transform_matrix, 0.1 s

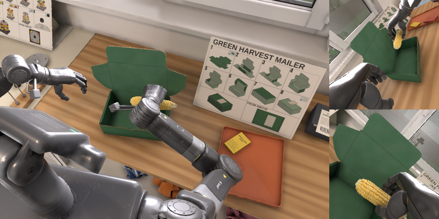R 486 -39 915, 28 2 -96, 96 8 28, 34, tips 15 20 125, 21 69 125, 4 69 125, -13 69 122, -28 66 109. L 443 239 951, 6 -6 -100, -65 75 -9, 50, tips 15 -14 124, 21 -80 126, 4 -79 125, -13 -80 121, -28 -82 110. Base. Camera -73 -234 1728, 55 14 -83, 21 -98 -3
right matrix: -0.082 0.956 0.280 0.486 0.997 0.079 0.023 -0.039 0.000 0.281 -0.960 0.915; gripper: 0.034; thumb: 0.015 0.020 0.125; index: 0.021 0.069 0.125; middle: 0.004 0.069 0.125; ring: -0.013 0.069 0.122; little: -0.028 0.066 0.109
left matrix: -0.754 -0.654 0.060 0.443 -0.657 0.751 -0.065 0.239 -0.002 -0.088 -0.996 0.951; gripper: 0.050; thumb: 0.015 -0.014 0.124; index: 0.021 -0.080 0.126; middle: 0.004 -0.079 0.125; ring: -0.013 -0.080 0.121; little: -0.028 -0.082 0.110
base: 0.000 0.000 0.000

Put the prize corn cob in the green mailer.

right matrix: -0.056 0.944 0.324 0.491 0.998 0.054 0.017 0.010 -0.001 0.325 -0.946 0.902; gripper: 0.020; thumb: 0.015 0.042 0.119; index: 0.021 0.057 0.122; middle: 0.004 0.064 0.124; ring: -0.012 0.065 0.121
left matrix: -0.754 -0.654 0.061 0.443 -0.657 0.751 -0.065 0.240 -0.003 -0.089 -0.996 0.951; little: -0.028 -0.082 0.109
